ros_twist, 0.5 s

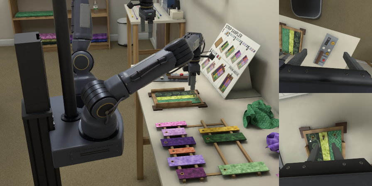R 554 62 929, 0 0 -100, -22 -98 0, 37. L 420 341 1127, 0 0 -100, 0 100 0, 110. Base. Camera -131 -1337 1629, 26 86 -43, 95 -30 -1

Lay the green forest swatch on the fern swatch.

right_twist: {linear: {x: -0.045, y: -0.211, z: 0.014}, angular: {x: 0.01, y: 0.00, z: -1.80}}
right_gripper: {position: 0.060}
left_twist: {linear: {x: 0.000, y: -0.001, z: 0.000}, angular: {x: 0.00, y: 0.00, z: 0.00}}
left_gripper: {position: 0.110}
cmd_vel: {linear: {x: 0.000, y: 0.000}, angular: {z: 0.000}}
